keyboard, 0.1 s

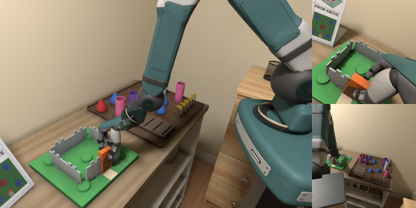R -112 483 492, -10 95 -31, -82 10 56, 6, tips 16 31 124, 16 60 125, 7 44 68. Base. Camera 557, 4 51 86, 100 -9 0

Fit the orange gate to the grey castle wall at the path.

> a1 s1 x6
